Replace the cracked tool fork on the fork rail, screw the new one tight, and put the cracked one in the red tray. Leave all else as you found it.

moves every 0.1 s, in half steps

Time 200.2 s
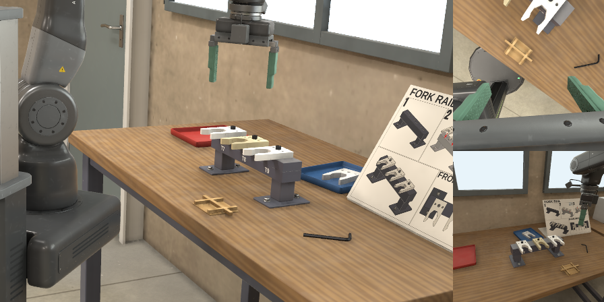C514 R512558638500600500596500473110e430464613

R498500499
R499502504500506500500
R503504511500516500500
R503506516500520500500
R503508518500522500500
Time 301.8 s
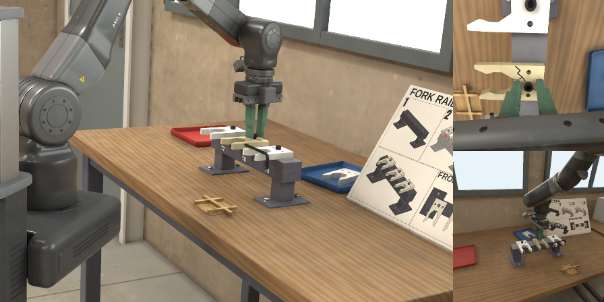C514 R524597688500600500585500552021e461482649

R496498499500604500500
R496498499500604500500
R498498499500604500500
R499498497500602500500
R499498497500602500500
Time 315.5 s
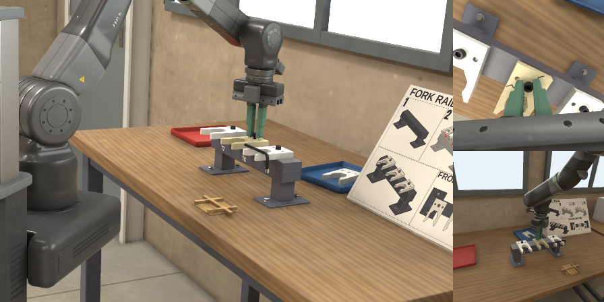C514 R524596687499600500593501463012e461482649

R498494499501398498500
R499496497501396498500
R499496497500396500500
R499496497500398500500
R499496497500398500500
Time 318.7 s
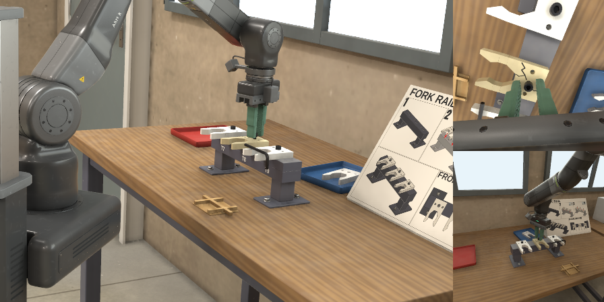C514 R524596688500600500567500574021e461482649

R496498499498604499500
R498498499500604500500
R498498499500604500500
R498498499500604500500
R498498499500602500500
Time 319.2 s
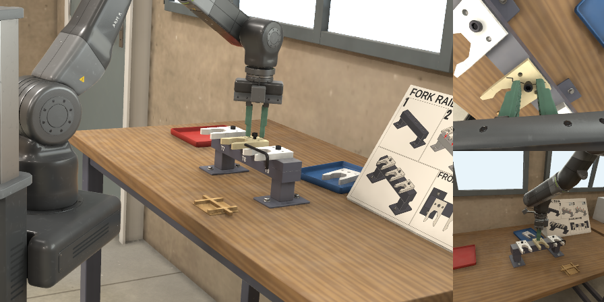C514 R524596687499600499599500486021e461482649

R498498499500602500500
R496498499500604500500
R496498499501604498500
R496498499501602498500
R497498497500602500500
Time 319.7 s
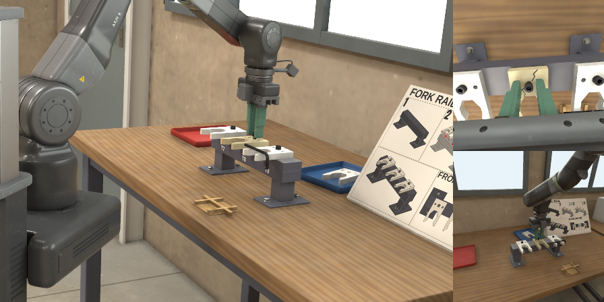C514 R523596687500600500544500410021e461482649

R497498497500604500500
R499498497500604500500
R498498499500602500500
R498500499500602500500
R496500499500604500500
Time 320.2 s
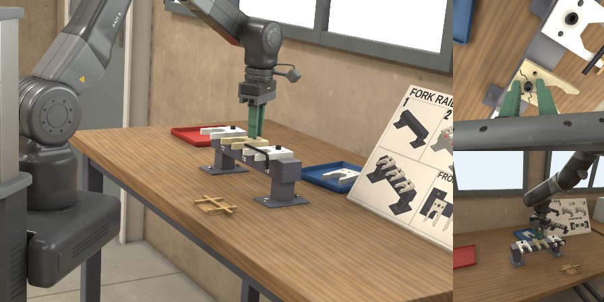C514 R523596687499600500459500409021e461482649

R496498499501604498500
R498496499501602498500
R498498499500602500500
R499498497500604500500
R499498497501604498500
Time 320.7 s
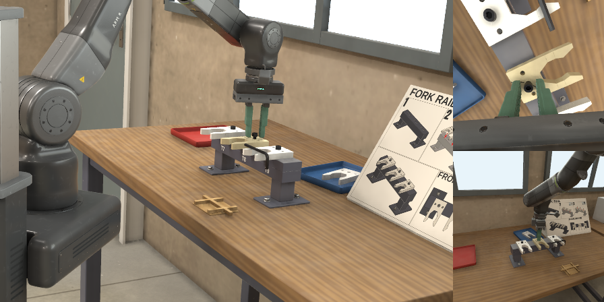C514 R523596688500600500400500493021e461482649

R496498499501600498500
R496498499500580500500
R498498499500558500500
R499498497500532500500
hold
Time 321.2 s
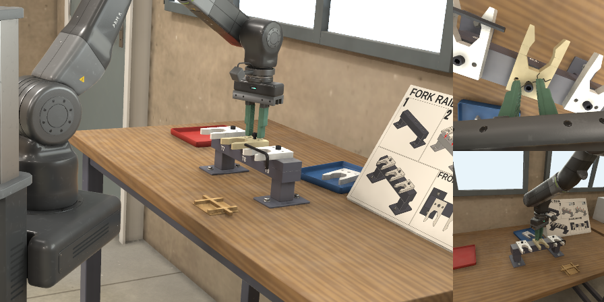C514 R524596688500600500417500555021e461482649

hold
hold
R498498499500500500479
hold
hold
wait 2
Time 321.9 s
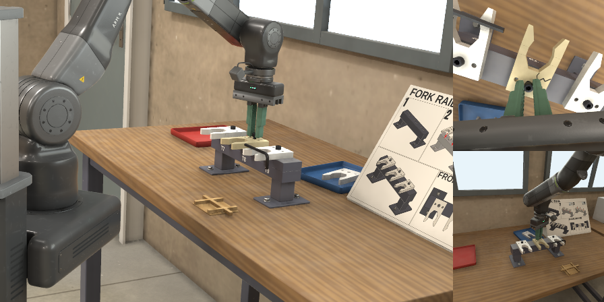C514 R523596688500600500417500556012e461482649

hold
R499498497501488498500
R499498497501468498500
R499498497500442500500
R499498497500416500500
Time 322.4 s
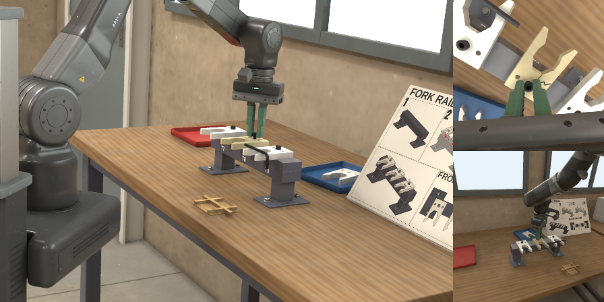C514 R523596688500600500406500534012e461482649

R499498497500402500500
R499498497500398500500
R499498497500396500500
R497498497500396500500
R499498497500396500500
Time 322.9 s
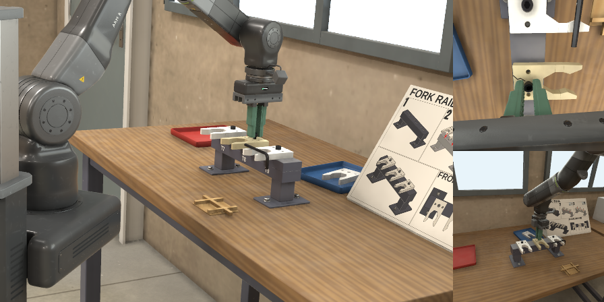C514 R523596688500600500424500435012e461482649

R499498497500398500500
R499496497500398500500
R499496497500396500500
R501498498500396500500
R501498498500398500500
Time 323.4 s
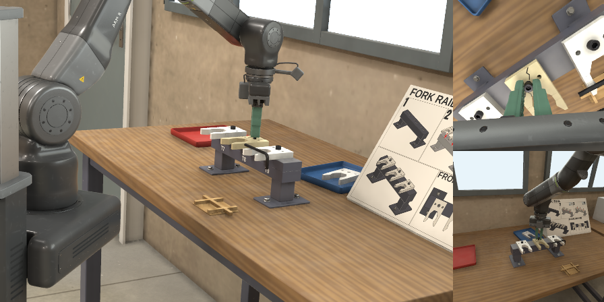C514 R523596687499600500502500400012e461482649

R499498497500398500500
R499498497501396498500
R499498497501396498500
R499498497500396500500
R498498499500398500500
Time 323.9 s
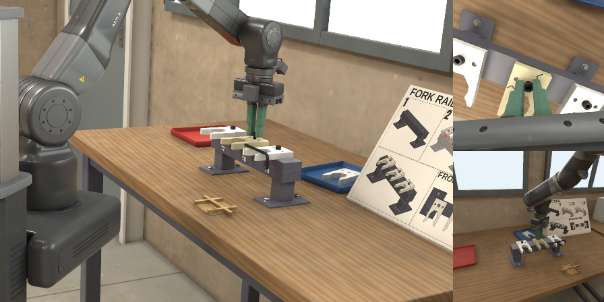C514 R524596687499600500589500454012e461482649

R498498499500398500500
R498498499500396500500
R498498499500396500500
R498496499501398498500
R498496499501398498500
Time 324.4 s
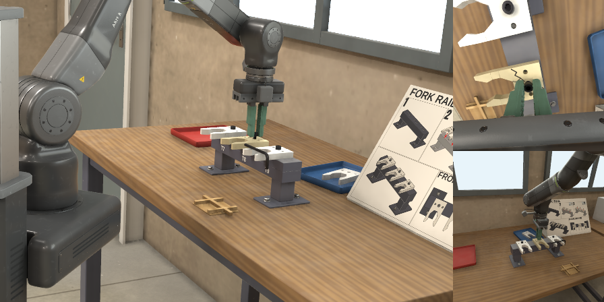C514 R524596688500600499592500539012e461482649

R498496499500396500500
R499498497500396500500
R497498497500398500500
R497498497500398500500
R496498499500396500500
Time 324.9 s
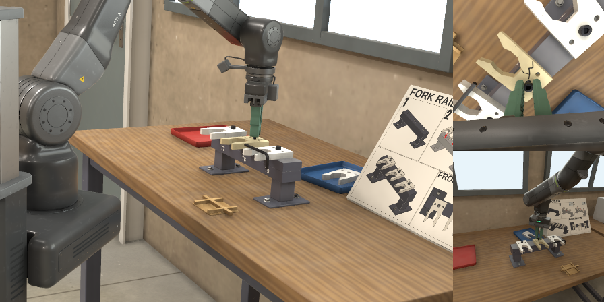C514 R524596688500600499510501600012e461482649

R496498499502396501500
R497496497500408500500
R498498499500430500500
R496498499500456500500
R496498499500480500500
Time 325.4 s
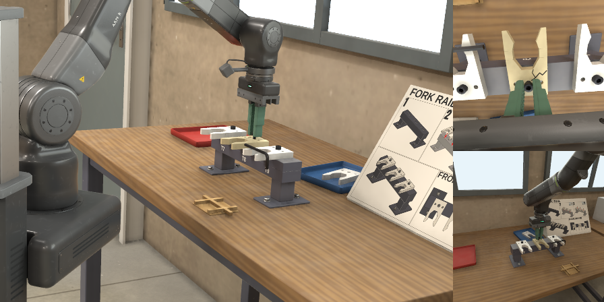C514 R523596688500600500447500585012e461481649

hold
hold
R499494497
R499490497
R498486499
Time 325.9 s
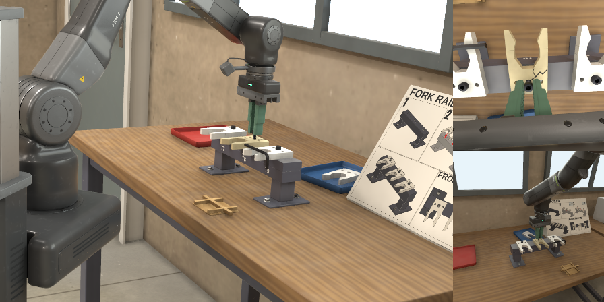C514 R524594688500600500446500584012e460481648

R498482499
R499476497
R499474497
R496474499
R496476499
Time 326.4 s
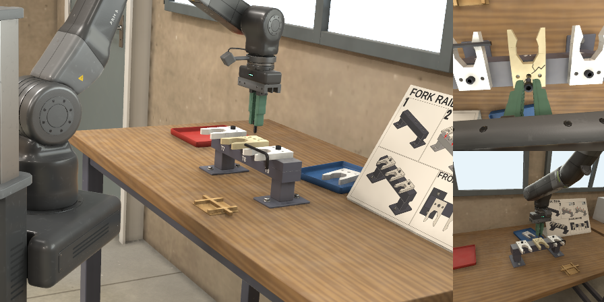C514 R524589688500600500446500584012e458479646

R496484499
hold
R498498499
hold
B501500500
B510500500
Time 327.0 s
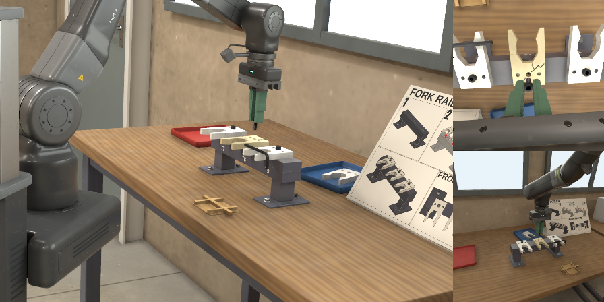C514 R524587688500600500446500584012e458479646

B524500500
B536500500
B538500500
B528500500
hold
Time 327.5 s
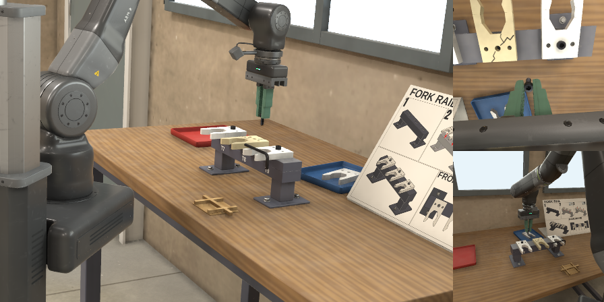C514 R528588705500600499446501584012e462479661

hold
hold
hold
hold
hold
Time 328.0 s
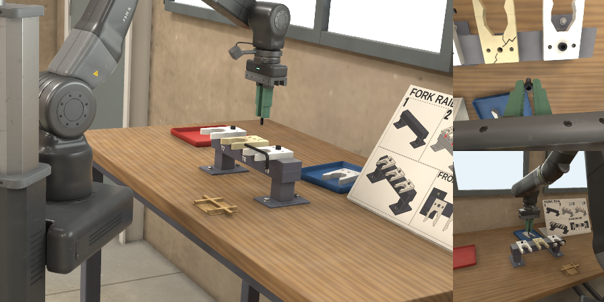C514 R528587703500600500447500584012e462479661

hold
R499498497500502500500
R504498499500514500500
R514498502500528500500
R524500504500544500500
R532502504500558500500
